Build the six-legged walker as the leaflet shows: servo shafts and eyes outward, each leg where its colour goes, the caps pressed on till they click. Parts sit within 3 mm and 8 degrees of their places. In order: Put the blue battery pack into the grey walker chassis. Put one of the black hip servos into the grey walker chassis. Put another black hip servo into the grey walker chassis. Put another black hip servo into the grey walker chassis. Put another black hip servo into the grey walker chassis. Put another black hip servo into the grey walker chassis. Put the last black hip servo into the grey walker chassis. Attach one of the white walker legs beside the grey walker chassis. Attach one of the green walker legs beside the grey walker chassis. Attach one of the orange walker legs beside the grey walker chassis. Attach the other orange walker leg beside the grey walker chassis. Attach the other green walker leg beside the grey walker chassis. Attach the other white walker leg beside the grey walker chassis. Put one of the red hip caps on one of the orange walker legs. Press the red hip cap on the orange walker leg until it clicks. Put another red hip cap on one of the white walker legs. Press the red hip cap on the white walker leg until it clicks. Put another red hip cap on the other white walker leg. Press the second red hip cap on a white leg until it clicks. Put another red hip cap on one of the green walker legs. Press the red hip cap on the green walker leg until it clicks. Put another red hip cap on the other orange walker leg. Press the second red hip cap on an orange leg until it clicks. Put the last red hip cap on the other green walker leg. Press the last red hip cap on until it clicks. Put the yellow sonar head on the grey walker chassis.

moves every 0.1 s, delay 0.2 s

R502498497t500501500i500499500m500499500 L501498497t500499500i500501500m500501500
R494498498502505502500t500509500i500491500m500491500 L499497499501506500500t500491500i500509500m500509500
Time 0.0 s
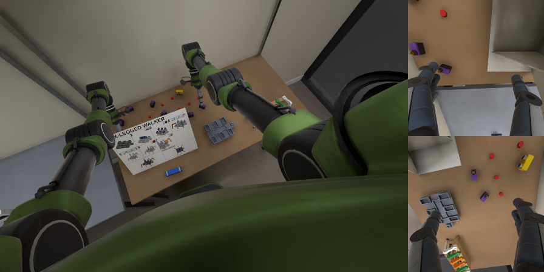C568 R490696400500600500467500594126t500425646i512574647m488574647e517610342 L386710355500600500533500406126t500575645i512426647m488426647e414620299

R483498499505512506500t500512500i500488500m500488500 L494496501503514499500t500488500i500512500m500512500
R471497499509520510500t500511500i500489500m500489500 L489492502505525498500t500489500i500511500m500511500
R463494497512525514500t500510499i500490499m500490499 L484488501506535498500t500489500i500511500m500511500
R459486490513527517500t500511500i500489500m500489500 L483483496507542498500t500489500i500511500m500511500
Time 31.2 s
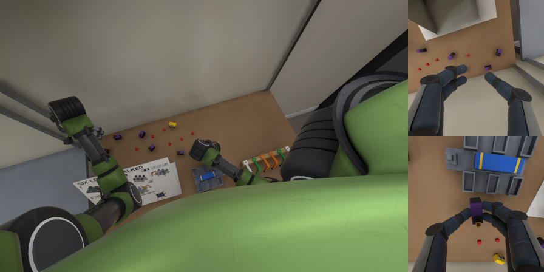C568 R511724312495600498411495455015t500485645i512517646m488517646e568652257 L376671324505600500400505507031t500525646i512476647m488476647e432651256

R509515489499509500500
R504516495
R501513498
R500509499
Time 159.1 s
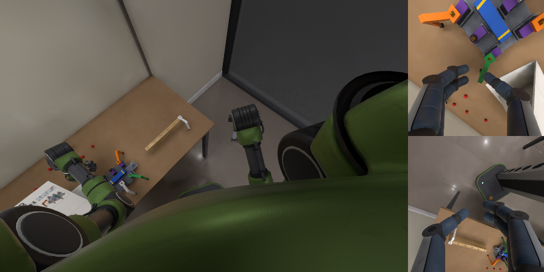C568 R536673328502599487487488402025t500478646i512521647m488521647e559650244 L359714296486596523516526405025t500522645i512479647m488480646e431653245

L566496548515466501500
L566497548511467497500
L566497548509467495500
L566496549506467493500
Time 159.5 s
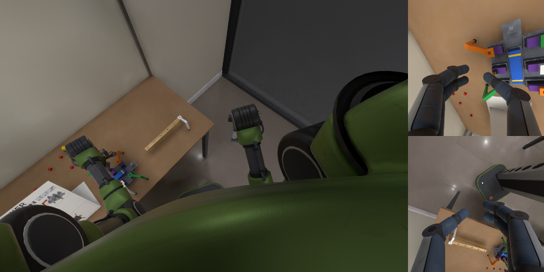C568 R536673328502599487487488402025t500478646i512521647m488521647e558650244 L380712313470590531550543425025t500522645i512479647m488480646e440654240

L567496549505467491500
L567495549503467490500
L567495549503467490500
L567494549502467489500
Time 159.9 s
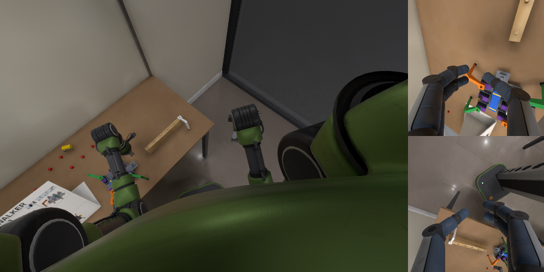C568 R536673328502599487487488402025t500478646i512521647m488521647e559650244 L400711328466591525575542449025t500522645i512479647m488480646e440654245

L568494548502466489500
L568493548501466488500
L568494548501465488500
L567494548501465488500
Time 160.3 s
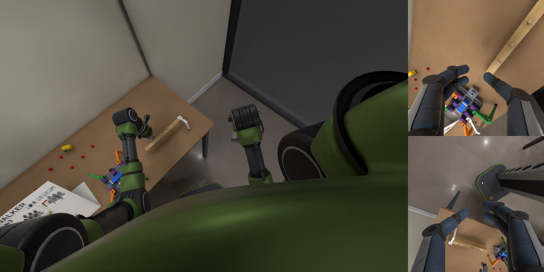C568 R536673328502599487487488402025t500478646i512521647m488521647e558650243 L422709345469594514593533484025t500522645i512479647m488480646e441652257

L567496548501464488500
L567500548501462488500
L565505546502461487500
L556515539502461488500
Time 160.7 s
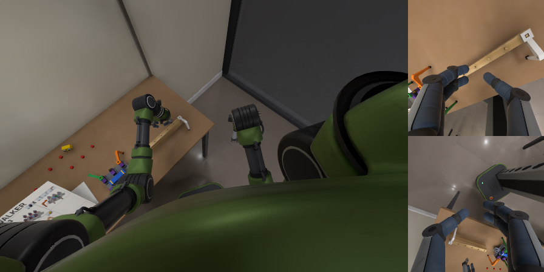C568 R536673328502599487487488402025t500478646i512521647m488521647e558650243 L445708361478597502595521525025t500522645i512479647m488480646e444647271

L544523531502464489500
L529529520501471491500
L516529511501478493500
L506526504501487496500
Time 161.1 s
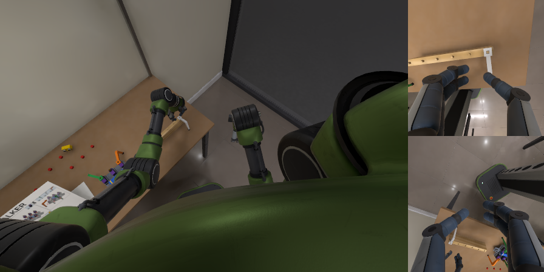C568 R536673328502599487487488402025t500478646i512521647m488521647e558650243 L465715375493600496574508567025t500522645i512479647m488480646e448642281

L501521501
L500515499
L500509499
L500505499
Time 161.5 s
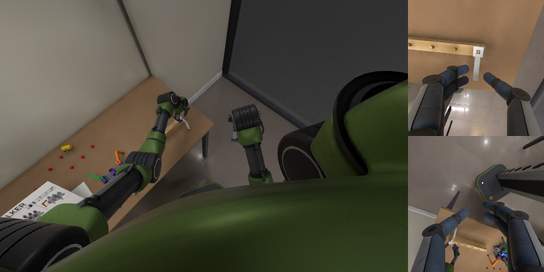C568 R536673328502599487487488402025t500478646i512521647m488521647e558650243 L466722376497600495566506575025t500522645i512479647m488480646e449640283

hold
hold
hold
hold
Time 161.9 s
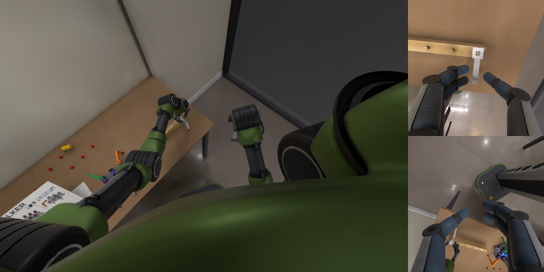C568 R536673328502599487487488402025t500478646i512521647m488521647e558650243 L466724376497600496566505575025t500522645i512479647m488480646e449640284

hold
hold
L499500499
hold
L499499499
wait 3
L499503498
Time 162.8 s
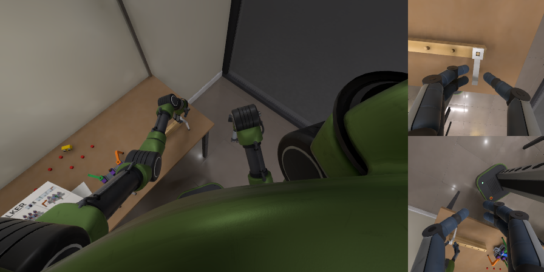C568 R536673328502599487487488402025t500478646i512521647m488521647e558650243 L466724377497600496566505575025t500522645i512479647m488480646e449640284

L499508498
L499512498
L499513498
L499513498
L500511498t500496500i500504500m500503500
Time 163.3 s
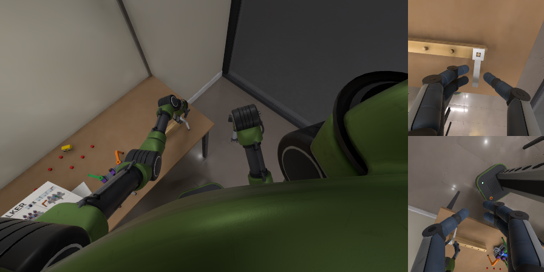C568 R536673328502599487487488402025t500478646i512521647m488521647e558650243 L466727376497600496566505575025t500522645i512479647m488480646e449639285

L500508499i500505500m500504500
L500505499t500496500i500505500m500504500
Lt500496500i500505500m500504500
L500501499t500496500i500505500m500504500
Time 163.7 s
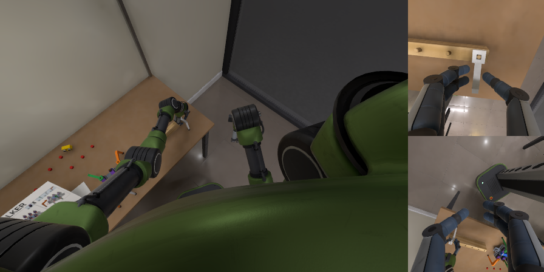C568 R536673328502599487487488402025t500478646i512521647m488521647e558650243 L466731376497600496566505575019t500519645i512483647m488482646e449638287

Lt500496500i500505500m500504500
Lt500496500i500505500m500504500
Lt500495500i500505500m500504500
Lt500501500i500500499m500505500
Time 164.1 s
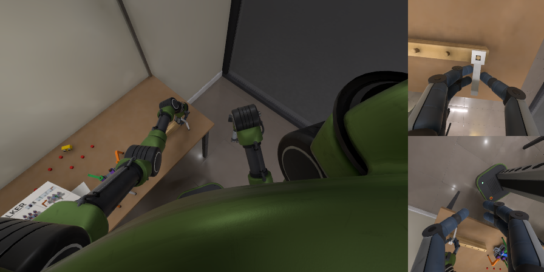C568 R536673328502599487487488402025t500478646i512521647m488521647e558650243 L466732376497600496566505575009t500514646i512488647m488487647e449637288

L500497498t500498499i500503499m500501500
L500494498t500494497i500506497m500503498
L500490499t500490496i500508497m500504497
L499486499m500505497
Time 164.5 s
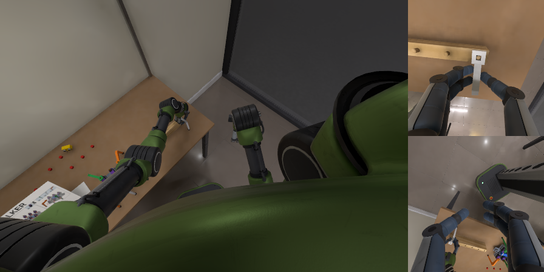C568 R536673328502599487487488402025t500478646i512521647m488521647e558650243 L466731376497600496566505575009t500514645i512488647m488488647e449638287

L499479499
L499474498500501501500m500506498
L497470497500508503500
L493467495499517506500
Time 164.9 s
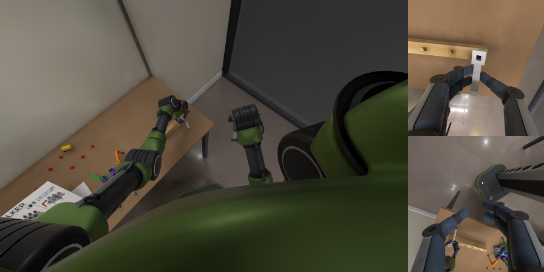C568 R536673328502599487487488402025t500478646i512521647m488521647e558650243 L466725376496600496566505575007t500513645i512489647m488488646e449640283

L484464490498528509500
L474464483498536512500
L461467475498542514500
L451473468497546515500
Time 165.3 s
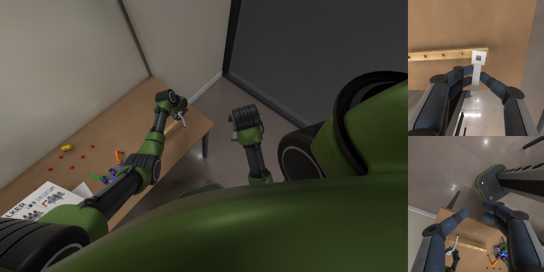C568 R536673328502599487487488402025t500478646i512521647m488521647e558650243 L459712372484599498586515548007t500513645i512489647m488488646e448642280

L444481463497548516500
L439488461498548516500
L437495460498547515500
L436498460498546514500
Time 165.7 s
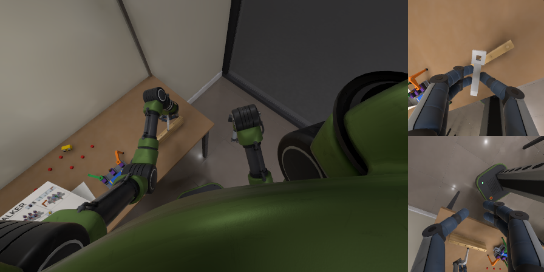C568 R536673328502599487487488402025t500478646i512521647m488521647e558650243 L440705361468594511594533495007t500513645i512489647m488488646e444647270

L435501459498545514500
L435502459498544514500
L435502458497543513500
L435502458496542512500
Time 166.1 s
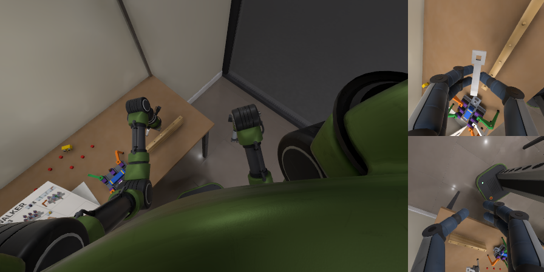C568 R536673328502599487487488402025t500478646i512521647m488521647e558650243 L418705347464589529572546449007t500513645i512489647m488488646e441652257

L435501459494542511500
L435500460492541510500
L436500458489541509500
L438501456486540507500
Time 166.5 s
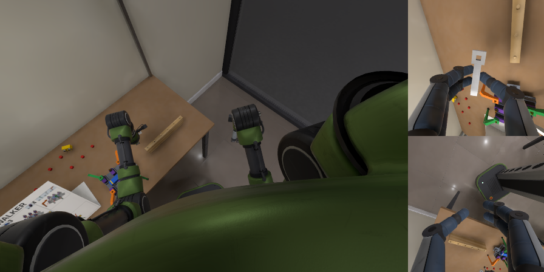C568 R536673328502599487487488402025t500478646i512521647m488521647e558650244 L399705336469587539538549422007t500513645i512489647m488488646e440654247

L441503453483540505500
L443506451480540503500
L445512450478542500500
L449518452477542498500
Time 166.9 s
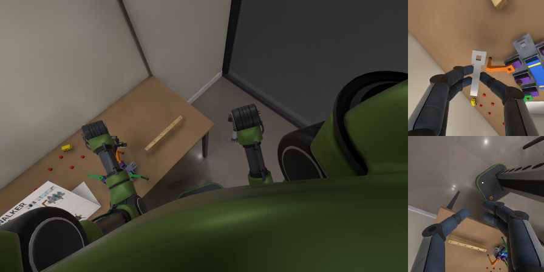C568 R536673328502599487487488402025t500478646i512521647m488521647e558650244 L379706320483592535493534406007t500513645i512489647m488488646e437654245

L459525461478540497500
L470530471480536497500
L481531481484530498500
L489529488489522498500
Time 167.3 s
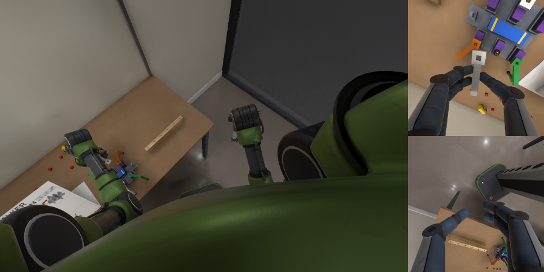C568 R536673328502599487487488402025t500478646i512521647m488521647e559650244 L364714306500599515450513414007t500513645i512489647m488488646e432652249

L495524493493513499500
L499519497497506500500
L500514499
L501510499
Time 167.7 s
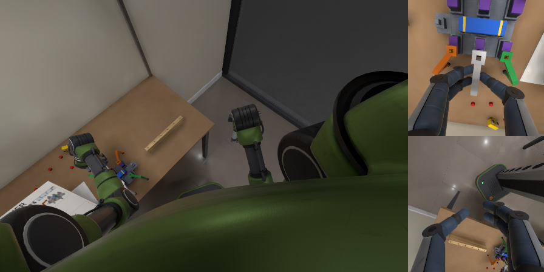C568 R536673328502599487487488402025t500478646i512521647m488521647e559650244 L361724302504600504434506425007t500513645i512489647m488488646e429652251

L500506500
hold
hold
L501500499
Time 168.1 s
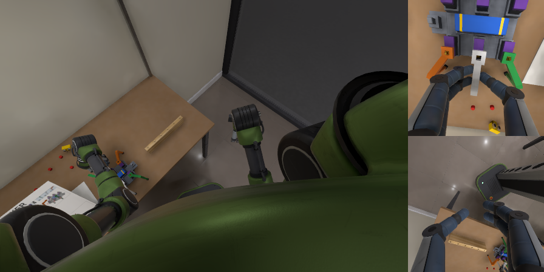C568 R536673328502599487487488402025t500478646i512521647m488521647e559650244 L361726303504600504434505425007t500513645i512489647m488488646e428651252

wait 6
L502499499
hold
hold
hold
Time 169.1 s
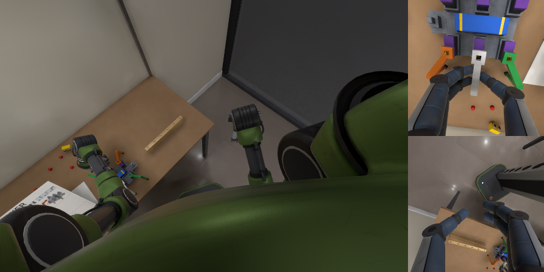C568 R536673328502599487487488402025t500478646i512521647m488521647e559650244 L361726302504600504434505425007t500513645i512489647m488488646e429652251

L500502501501499500500
L499505502501497500500
L499507502
L500506500
L500505499
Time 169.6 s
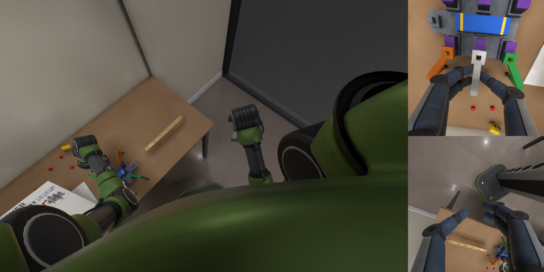C568 R536673328502599487487488402025t500478646i512521647m488521647e559650244 L361728303503600505435506424007t500513645i512489647m488488646e428651252

L500504499
L500504500
L501504500
L501505499
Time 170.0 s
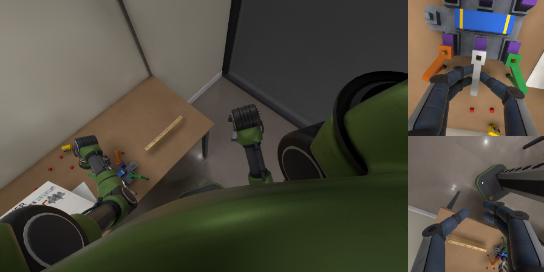C568 R536673328502599487487488402025t500478646i512521647m488521647e559650244 L361730303504600505436506424007t500513645i512489647m488488646e427651253

L501506499
L501504499
hold
hold
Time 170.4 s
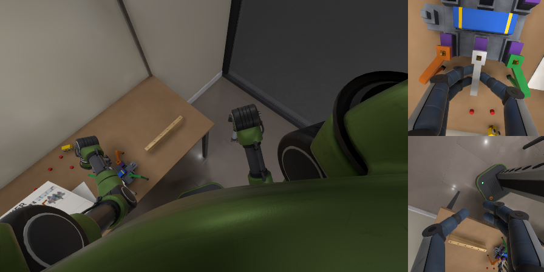C568 R536673328502599487487488402025t500478646i512521647m488521647e559650244 L361732303504600505436506424007t500513645i512489646m488488646e427651253

Lt500494498i500505498m500505498
Lt500498499i500502499m500502499
Lt500501500i500499500m500499500
Lt500502500i500498500m500498500
Lt500503500i500497500m500496500
Lt500504500i500496500m500495500
Lt500504500i500494500
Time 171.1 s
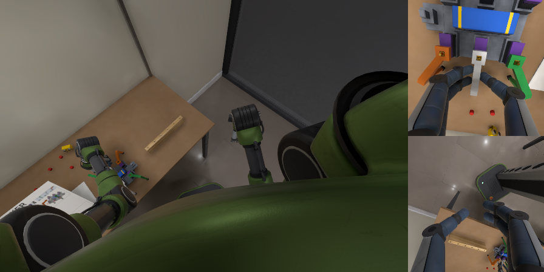C568 R536673328502599487487488402025t500478646i512521647m488521647e559650244 L361732303503600505436506424011t500515645i512487647m488486646e427651253

Lt500503500
hold
Lm500499500
hold
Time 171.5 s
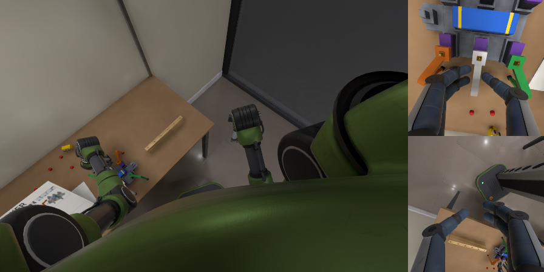C568 R536673328502599487487488402025t500478646i512521647m488521647e559650244 L361732303503600505436506424021t500520645i512481647m488481646e427651253

hold
L500496499
L500491499t500503500i500498500m500497500
L501483499
L501476500i500498500
L503472503499502500500
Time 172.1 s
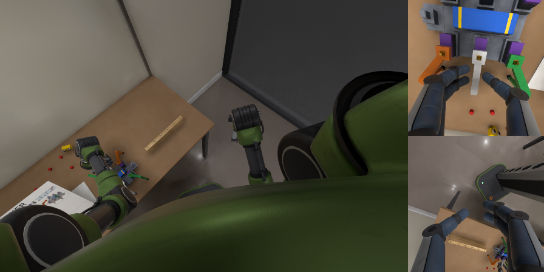C568 R536673328502599487487488402025t500478646i512521647m488521647e559650244 L361730303503600505436506424023t500521645i512480647m488480646e428651252

L506470508498504501500
L513472519497507502500
L520474529498509502500
L524480536499511501500
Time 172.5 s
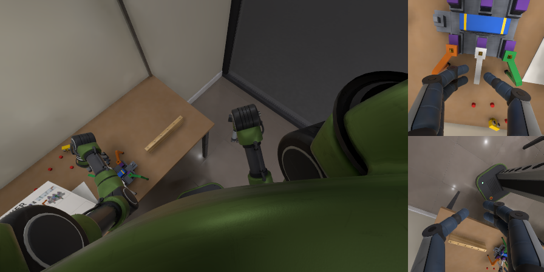C568 R536673328502599487487488402025t500478646i512521647m488521647e559650244 L362721305503600503433504425026t500522645i512479647m488478646e429651252

L525485537500511500500
L521490532500509499500
L517492525501507499500
L510495514
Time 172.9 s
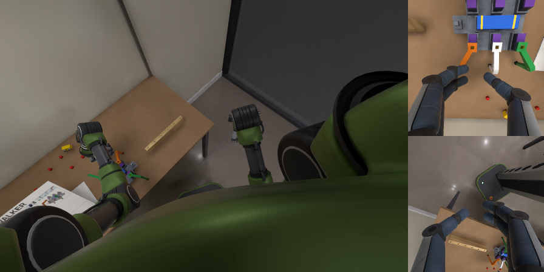C568 R536673328502599487487488402025t500478646i512521647m488521647e559650243 L370714318502600502424502435026t500522645i512479647m488478646e430651257

hold
hold
hold
hold
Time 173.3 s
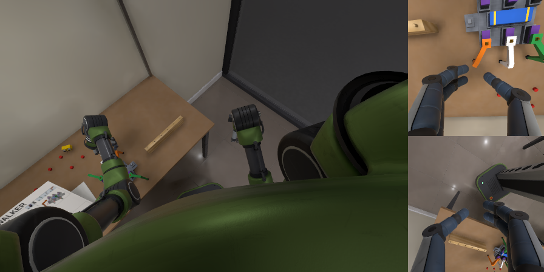C568 R536673328502599487487488402025t500478646i512521647m488521647e559650243 L373713322502600502422503438026t500522645i512479647m488478646e430650258

B502505502
B505513505
B509522508
B513531512
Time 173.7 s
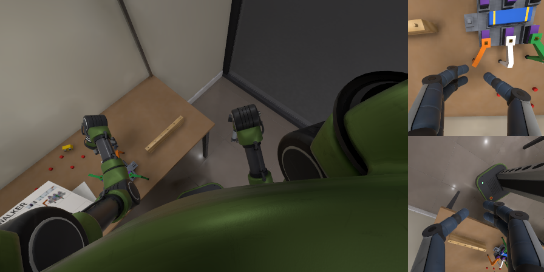C568 R535673328502599487487488402025t500478646i512521647m488521647e557650243 L372712322502600502422503438026t500522645i512479647m488478646e429650258

B516540515
B519547518
B522553520
L500500499 B524558522
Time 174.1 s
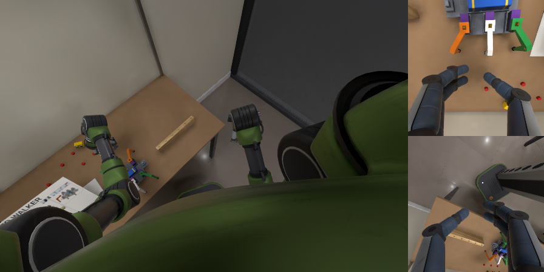C568 R535673328502599487487488402025t500478646i512521647m488521647e561650243 L372713322503600502422503438026t500522645i512479647m488478646e432650258

B524562523
B525564524
B526565525
B526565525
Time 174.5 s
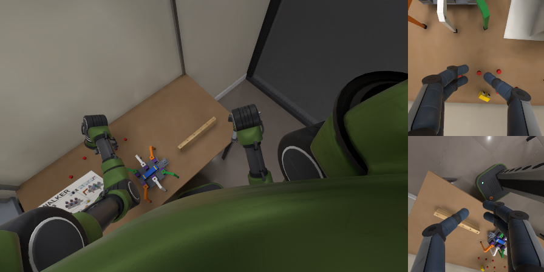C568 R536673328502599487487488402025t500478646i512521647m488521647e558650243 L373713322502600502422503438026t500522645i512479647m488478646e430650258

B525564524
B524561523
B523556521
B520550519
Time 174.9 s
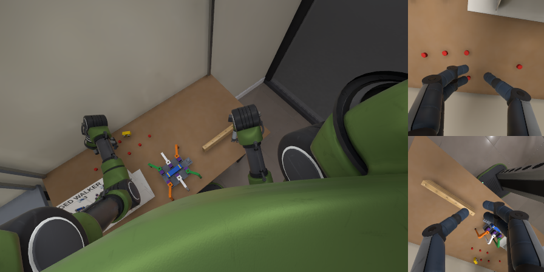C568 R536673328503599487487488402025t500478646i512521647m488521647e559650243 L373713322503600502422504438026t500522645i512479647m488478646e431650258

B517544517
B514536514
B512527510
B508518507
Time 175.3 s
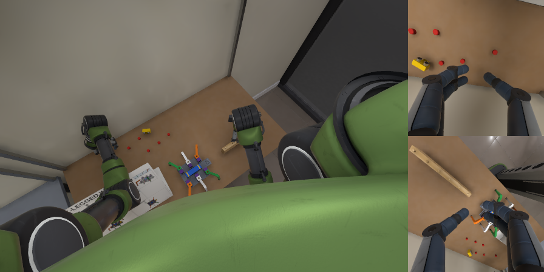C568 R537672328503599487487488402025t500478646i512521647m488521647e562650243 L374713322503600502422504438026t500522645i512479647m488478646e434650258

B504509504
hold
hold
hold
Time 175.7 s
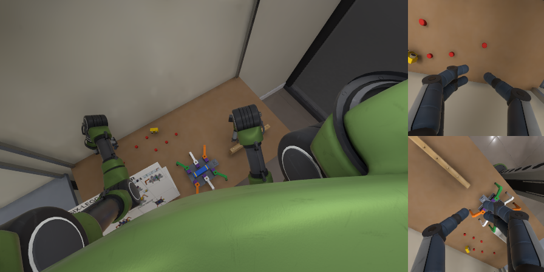C568 R537673328502599487487488402025t500478646i512521647m488521647e559650243 L374713322503600502422504438026t500522645i512479647m488478646e431650258

hold
hold
L506510506500502500500
L515519513499505501500
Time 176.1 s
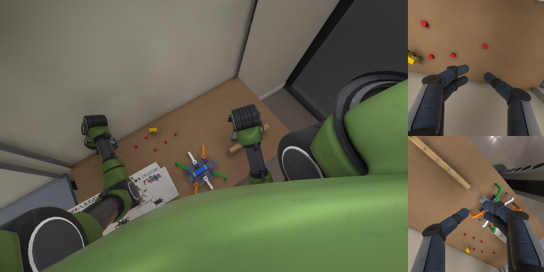C568 R536673328502599487487488402025t500478646i512521647m488521647e558650244 L373713322503600502422503438026t500522645i512479647m488478646e430650258

L527530521499508501500
L534537526499510501500
L536541528499511501500
L533540526500511501500
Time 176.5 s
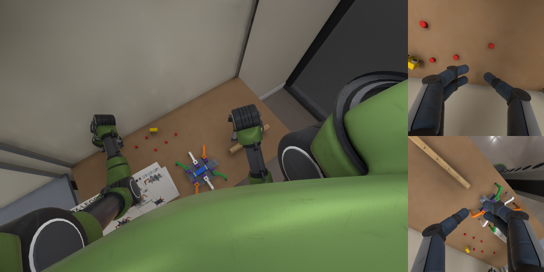C568 R536673328502599487487488402025t500478646i512521647m488521647e559650244 L380722328502600501417502444026t500522645i512479647m488478646e431649262

L524535519500509501500
L515530511501506501500
L507524505
L503520501501502500500
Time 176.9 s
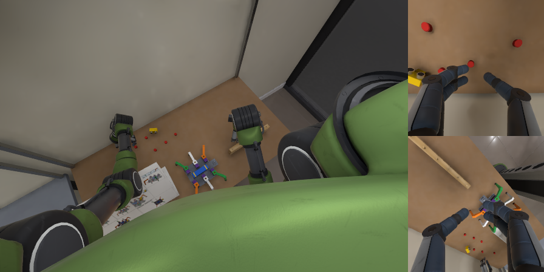C568 R536673328502599487487488402025t500478646i512521647m488521647e559650243 L389736336500600500411500454026t500522645i512479647m488478646e432647269

L501514499
L501509499
hold
L500502499
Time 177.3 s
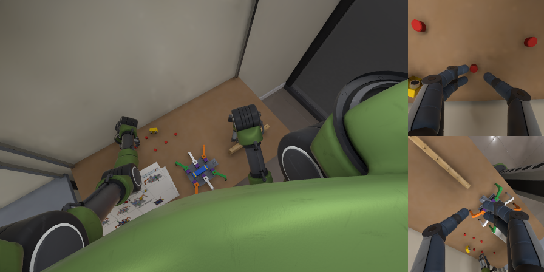C568 R536673328502599487487488402025t500478646i512521647m488521647e559650243 L390741337501600500411500455026t500522645i512479647m488478646e431645272

hold
L500500499
hold
hold
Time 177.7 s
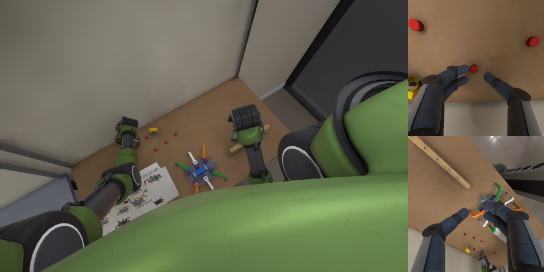C568 R536673328502599487487488402025t500478646i512521647m488521647e559650243 L390742337500600500411500455026t500522645i512479647m488478646e431645273

L502502500
L503504500
L503508500
L501510500
L500511499
L500511499t500496500i500504500m500504500
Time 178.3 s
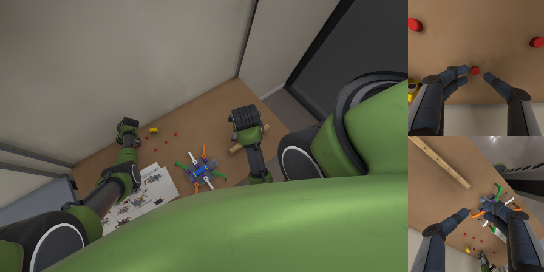C568 R536673328502599487487488402025t500478646i512521647m488521647e559650243 L390745337500600500411500455026t500522645i512479647m488478646e430644275

L501508499i500505500
L501505500t500496500i500505500m500504500
L501503499t500496500i500505500m500504500
Lt500496500i500505500m500504500
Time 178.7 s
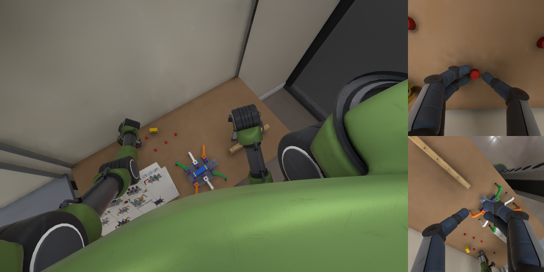C568 R536673328502599487487488402025t500478646i512521647m488521647e559650243 L390748337501600500411501455019t500519645i512483647m488482646e429642278

Lt500496500i500505500m500504500
Lt500496500i500505500m500504500
Lt500496500i500505500m500504500
R501500500500501500500t500499500i500501500m500501500 L500499499t500501500i500501500m500505500
